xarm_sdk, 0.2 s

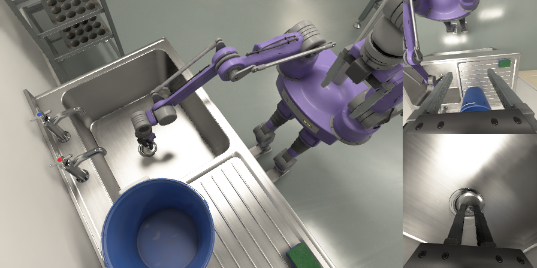R 680 -272 645, 5 3 -100, -54 84 0, 19. L 313 156 1379, 0 0 -100, 0 100 0, 80. Camera 743 260 1901, -23 -33 -92, -85 53 2
right.set_servo_cartesian([680.2, -272.4, 644.6, -179.8, 3.2, -147.6])
right.set_gripper_position(202)
left.set_servo_cartesian([313.3, 156.4, 1378.7, -180.0, 0.0, -180.0])
left.set_gripper_position(850)

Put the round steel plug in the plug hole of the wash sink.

right.set_servo_cartesian([680.2, -272.5, 644.9, -179.9, 3.2, -147.6])
right.set_gripper_position(374)
